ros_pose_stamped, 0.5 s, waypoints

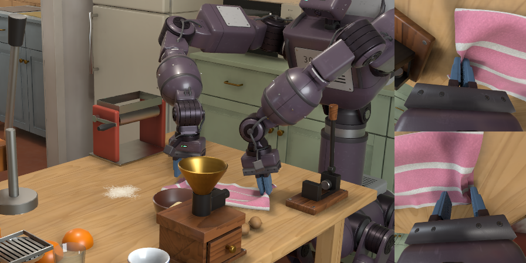R 733 -111 38, -1 1 -100, 41 -91 -1, 42. L 653 107 28, -8 23 -97, 40 -88 -24, 5. Camera 2010 1027 682, -72 -63 -29, -66 75 3
right_pose: {position: {x: 0.7334, y: -0.1111, z: 0.0384}, orientation: {x: -0.977, y: -0.211, z: 0.004, w: 0.004}}
right_gripper: {position: 0.0419}
left_pose: {position: {x: 0.6532, y: 0.1067, z: 0.0282}, orientation: {x: -0.971, y: -0.207, z: 0.015, w: 0.121}}
left_gripper: {position: 0.0045}

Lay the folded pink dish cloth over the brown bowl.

right_pose: {position: {x: 0.7365, y: -0.1124, z: 0.0386}, orientation: {x: -0.977, y: -0.211, z: 0.003, w: 0.006}}
left_pose: {position: {x: 0.6532, y: 0.1066, z: 0.0279}, orientation: {x: -0.971, y: -0.207, z: 0.015, w: 0.122}}
left_gripper: {position: 0.0062}
